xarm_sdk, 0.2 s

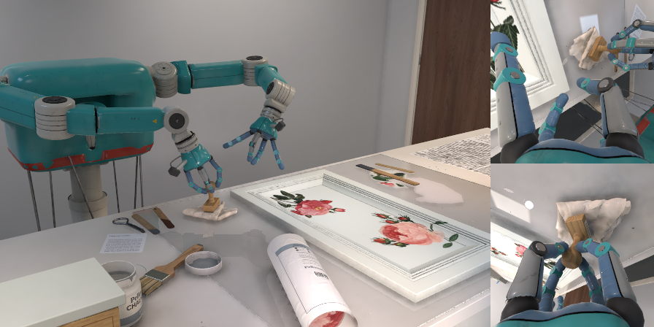R 478 194 82, 17 39 -91, -92 39 0, 20, tips 0 -16 122, 16 0 123, 0 18 122, -18 0 122. L 455 350 128, 10 -54 -84, 50 -70 51, 22, tips 0 18 123, 93 0 112, 0 -18 123, -94 0 110. Camera 1605 -476 566, -78 54 -30, 57 82 1
right.set_servo_cartesian([478.2, 193.6, 82.2, 180.0, 25.1, -113.3])
right.set_gripper_position(138)
right.move_thumb(0.0, -16.3, 122.3)
right.move_index(16.5, 0.0, 122.8)
right.move_middle(0.0, 17.5, 122.3)
right.move_ring(-17.8, 0.0, 122.3)
left.set_servo_cartesian([454.9, 350.1, 128.0, 148.8, 11.6, 28.7])
left.set_gripper_position(148)
left.move_thumb(0.0, 17.8, 123.3)
left.move_index(92.5, 0.0, 111.8)
left.move_middle(0.0, -17.5, 123.0)
left.move_ring(-94.2, 0.0, 110.4)

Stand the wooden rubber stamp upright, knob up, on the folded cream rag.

right.set_servo_cartesian([478.1, 193.5, 78.2, 179.9, 25.1, -113.3])
right.set_gripper_position(36)
right.move_thumb(0.0, -6.1, 117.1)
right.move_index(0.6, -1.0, 114.6)
right.move_middle(-2.0, 2.3, 115.2)
right.move_ring(0.2, -1.0, 112.5)
left.set_servo_cartesian([454.6, 350.0, 128.1, 148.7, 11.5, 28.7])
left.set_gripper_position(149)
left.move_thumb(0.0, 17.4, 122.7)
left.move_index(95.8, 0.0, 107.9)
left.move_middle(0.0, -18.0, 123.2)
left.move_ring(-97.1, 0.0, 107.5)
